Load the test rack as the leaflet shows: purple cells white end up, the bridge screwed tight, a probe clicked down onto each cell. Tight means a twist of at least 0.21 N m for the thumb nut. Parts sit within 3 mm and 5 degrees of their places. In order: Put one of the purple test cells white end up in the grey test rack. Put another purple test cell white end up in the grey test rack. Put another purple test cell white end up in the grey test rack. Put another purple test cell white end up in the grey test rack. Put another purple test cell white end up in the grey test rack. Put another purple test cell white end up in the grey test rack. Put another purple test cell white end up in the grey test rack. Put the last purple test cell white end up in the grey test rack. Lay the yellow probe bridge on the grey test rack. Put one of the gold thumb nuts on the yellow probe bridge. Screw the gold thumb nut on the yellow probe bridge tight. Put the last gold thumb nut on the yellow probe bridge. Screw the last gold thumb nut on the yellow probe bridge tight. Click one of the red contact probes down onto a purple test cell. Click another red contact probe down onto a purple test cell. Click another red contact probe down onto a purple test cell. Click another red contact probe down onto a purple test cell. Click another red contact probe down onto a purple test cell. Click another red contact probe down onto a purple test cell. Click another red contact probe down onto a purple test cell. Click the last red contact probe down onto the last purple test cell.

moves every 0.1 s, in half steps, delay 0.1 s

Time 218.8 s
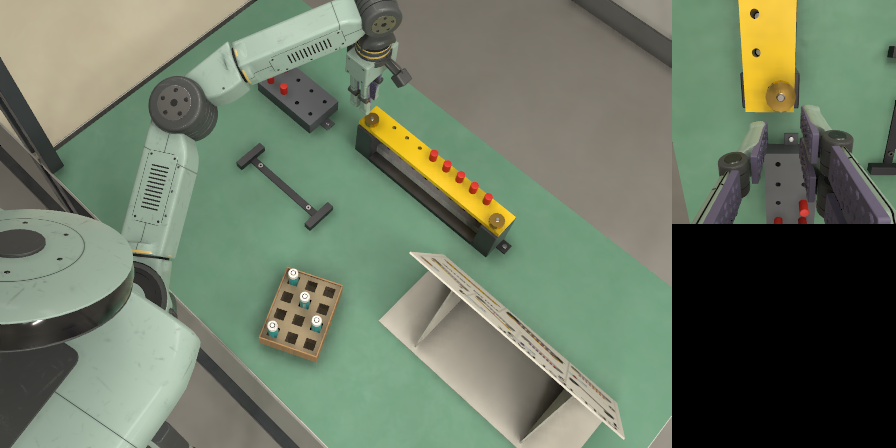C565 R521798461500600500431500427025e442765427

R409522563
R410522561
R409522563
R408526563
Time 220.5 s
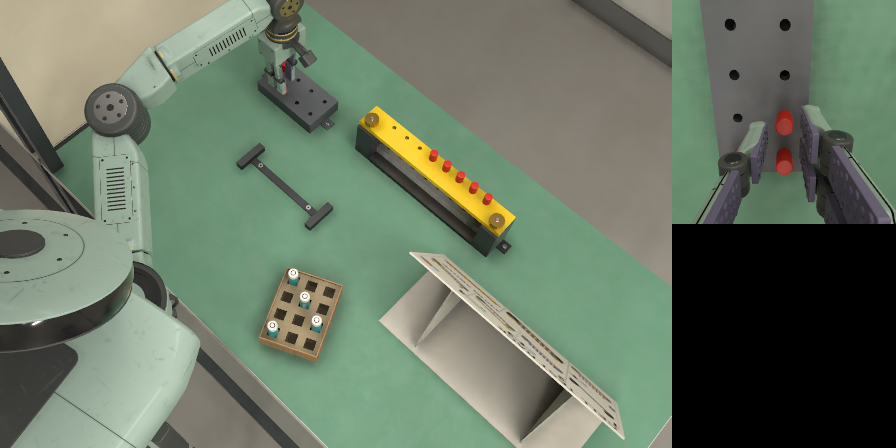C565 R484824486500600500431500427025e415779431

R500524500
hold
hold
hold
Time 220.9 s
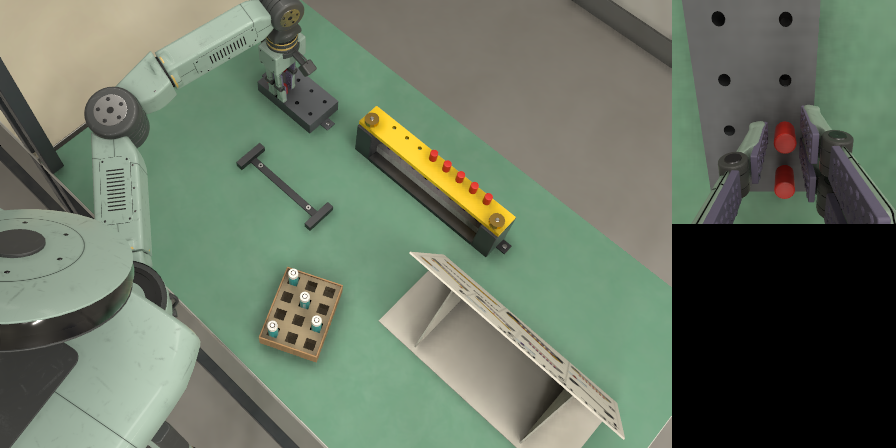C565 R484828486500600500431500427025e414781431

hold
R500500500500500500475
hold
hold
hold
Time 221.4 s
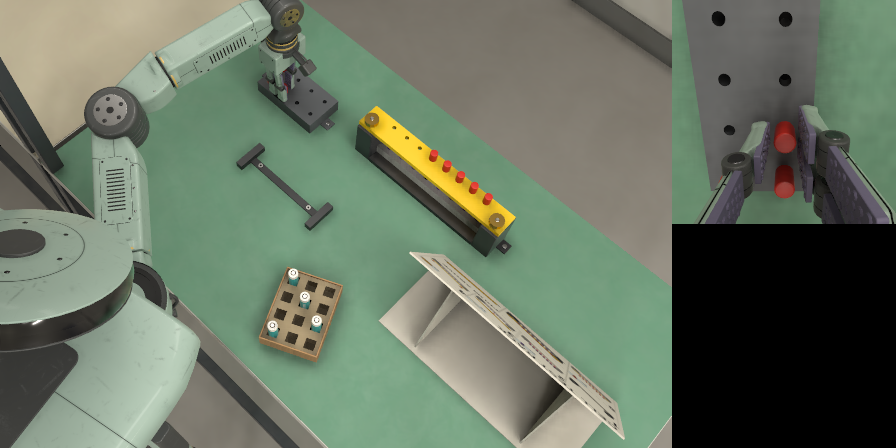C565 R484828486500600500431500427015e414781431

hold
hold
hold
hold
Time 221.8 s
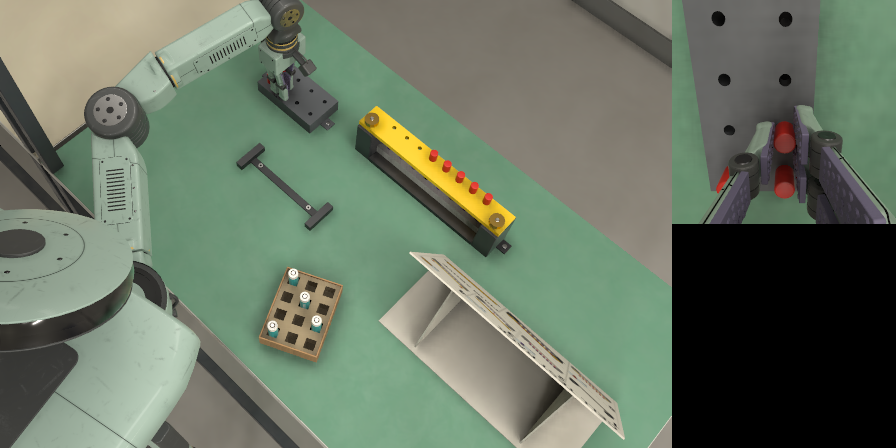C565 R484828486500600500431500427014e414781431

hold
hold
R500470500
R502440498
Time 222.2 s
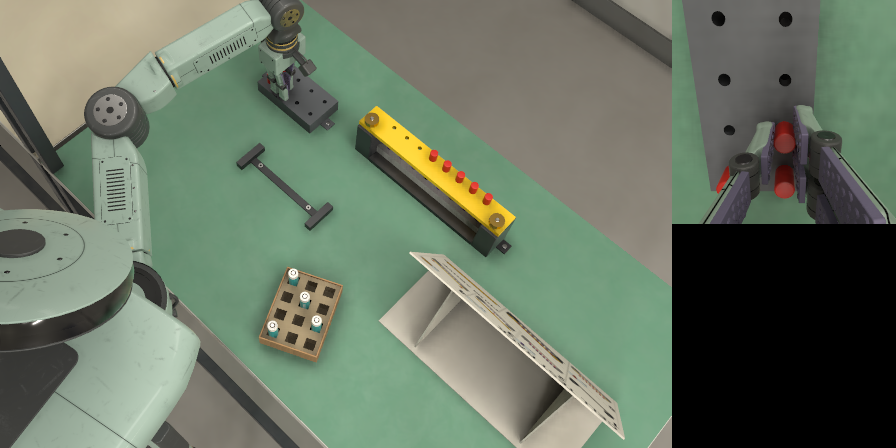C565 R484826486500600500431500427013e414780431

R514418491
R528414481
R552428466
R571446453
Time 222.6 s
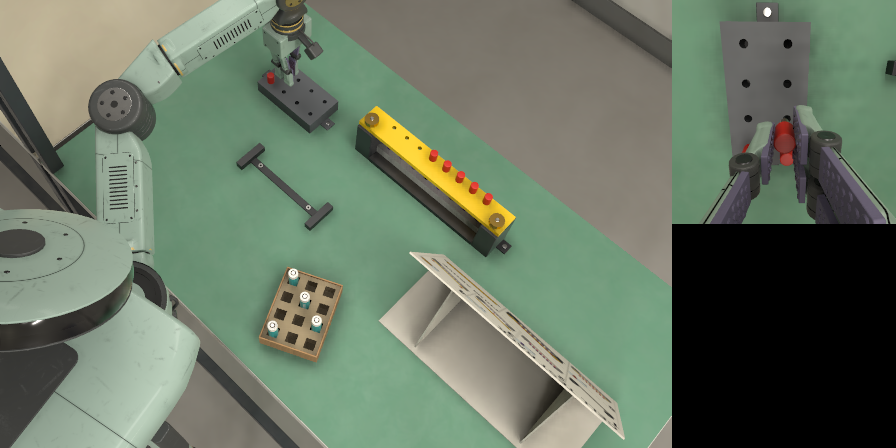C565 R490809482500600500431500427013e421771429

R580460447
R585466444
R585470442
R588472440
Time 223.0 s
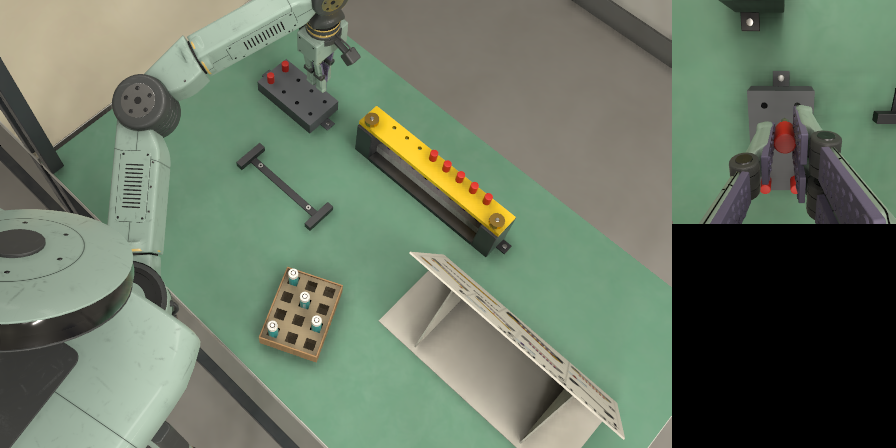C565 R509801470500600500431500428013e433766428

R585470444
R587470444
R585472444
R587470442
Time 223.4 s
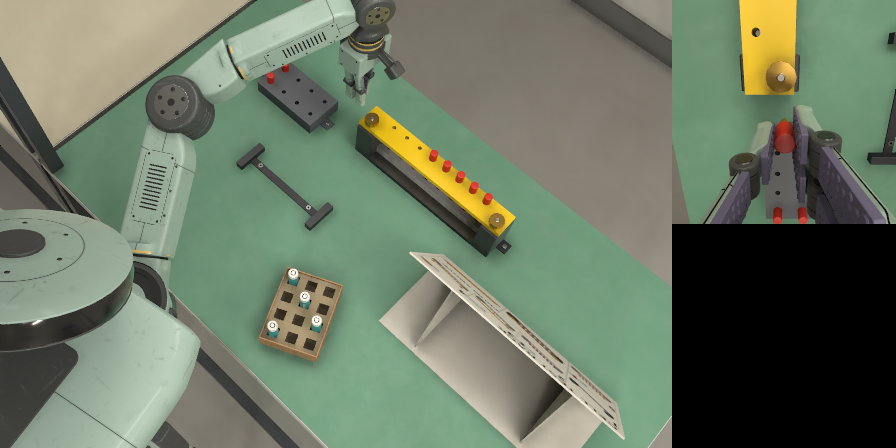C565 R528795458500600500431500427013e449763425

R587474442
R587484444
R585506444
R574530450
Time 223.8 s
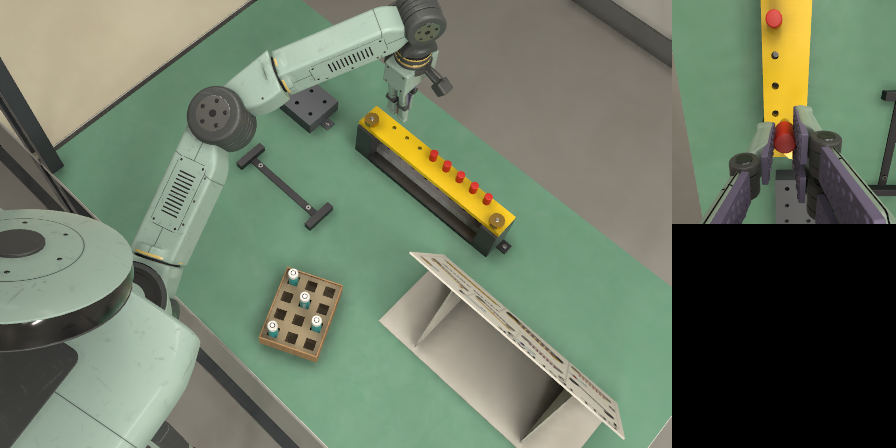C565 R546792446500600500431499427013e467761418

R550550467
R523554486
R507538497
hold
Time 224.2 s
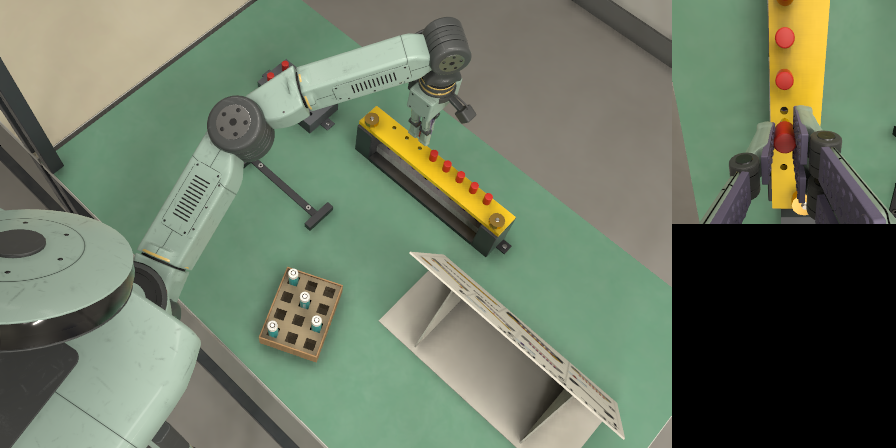C565 R553801442500600500431500427013e470766418

R500502500
hold
hold
R498512500
R498520500
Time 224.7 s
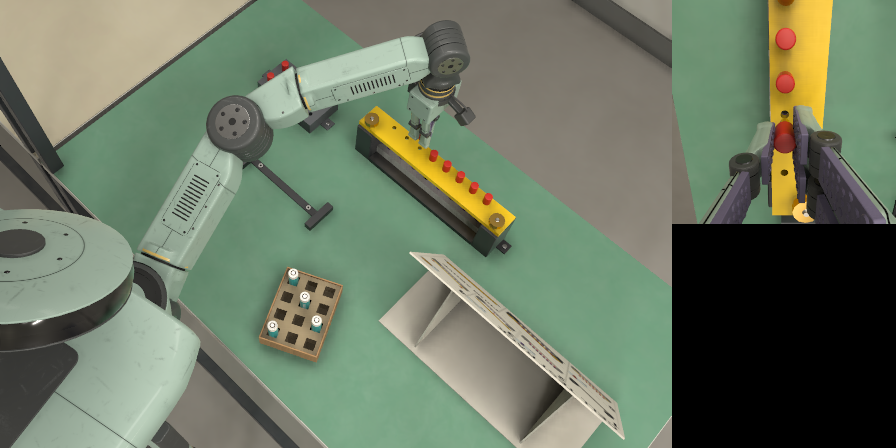C565 R553802442500600500431500427013e470766418

R500524500
R500522500
R500526500
R500530500
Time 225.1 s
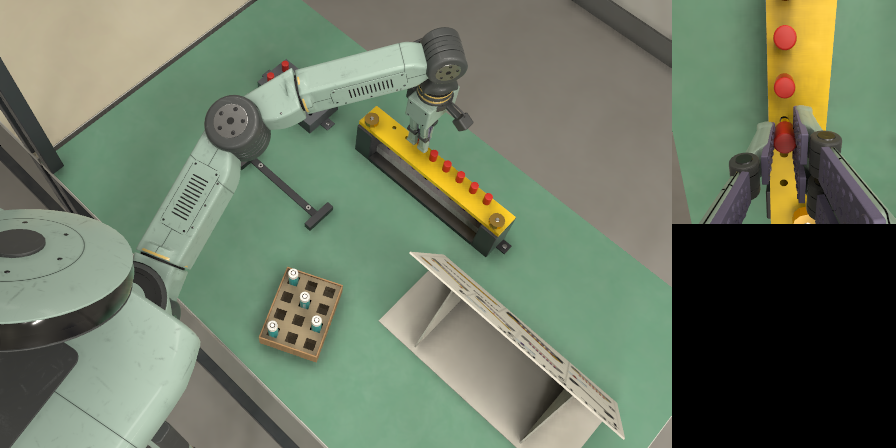C565 R553807442500600500431500428013e468768420

R500534500
R500530500
R500528500
hold
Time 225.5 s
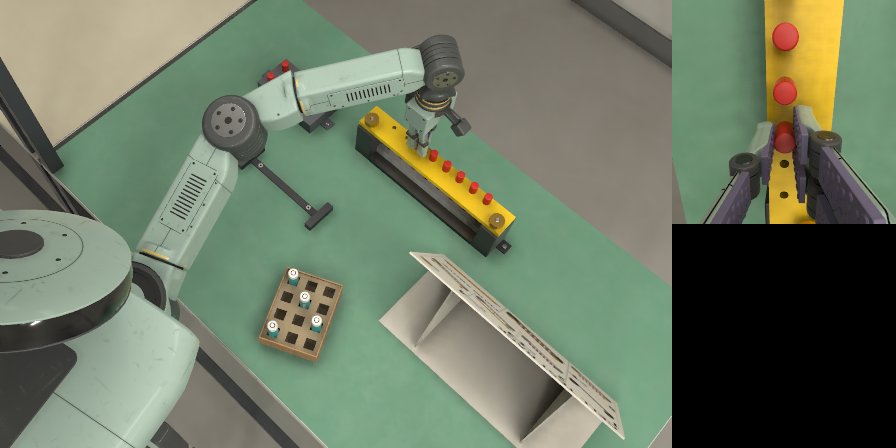C565 R553811442501600500431501427013e468770421

hold
R500506500
R500500500
hold
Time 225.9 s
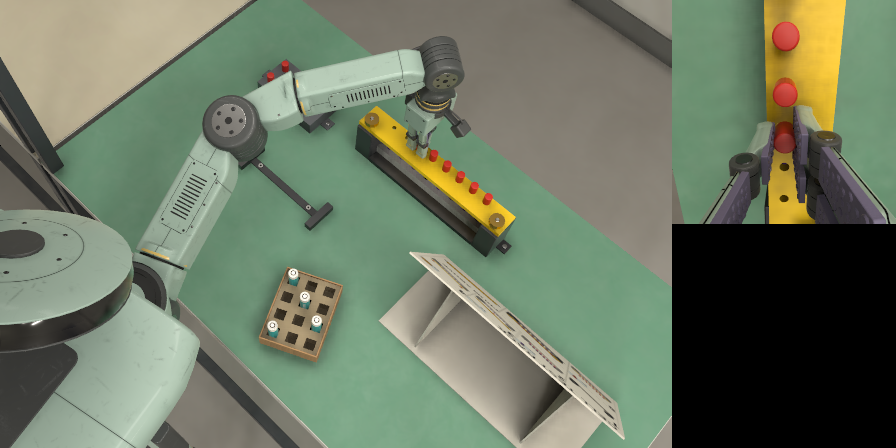C565 R553811442500600500431500427013e468770421

hold
R500500500500500500512
hold
hold
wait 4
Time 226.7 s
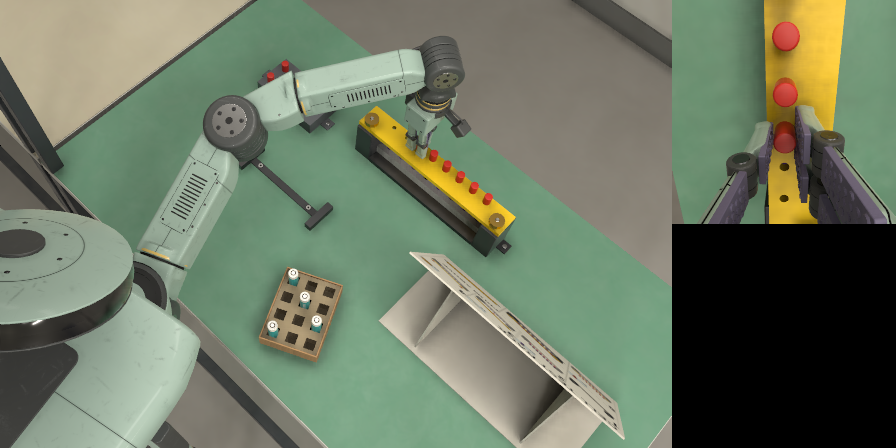C565 R553811442500600500431500427023e468770421

hold
hold
hold
R500468500
R497436504
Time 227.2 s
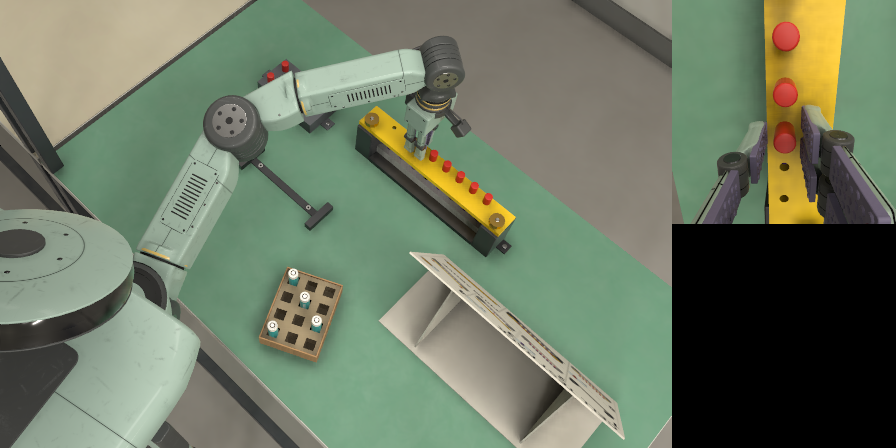C565 R553809442500600500431500427026e468769420

R483416515
R463420529
R441448551
R425482566
